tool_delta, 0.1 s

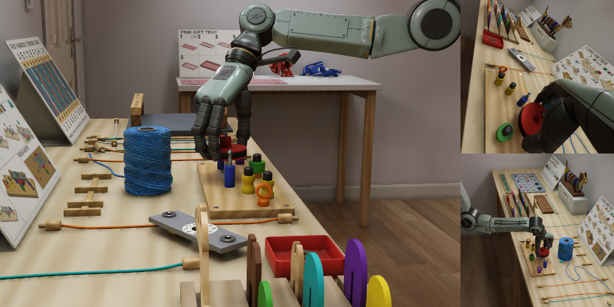R -6 240 1165, 0 100 1, -62 1 -78, 72, tips 20 10 149, 31 101 150, 8 102 150, -13 52 67. Camera 318, 0 21 98, 100 -1 0

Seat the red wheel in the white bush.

R501502501500500500485t501523498i499490500m500488498r500500500
